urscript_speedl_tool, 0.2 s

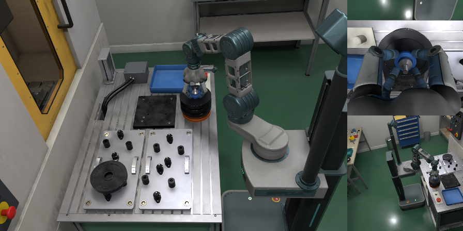R 11 1068 1236, 0 100 0, -74 0 -67, 50, tips 0 -34 157, 35 0 156, 0 36 157, -34 0 157. Base. Camera 1203, -6 70 71, 100 9 0

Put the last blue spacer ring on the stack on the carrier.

speedl(in_tool([0.000, 0.000, 0.005, 0.00, 0.00, 0.00]), a=5)
rq_move(198)
set_thumb([0.000, 0.000, 0.000])
set_index([0.000, 0.000, 0.000])
set_middle([0.000, 0.000, 0.000])
set_ring([0.000, 0.000, 0.000])
set_base([0.000, 0.000, 0.00])
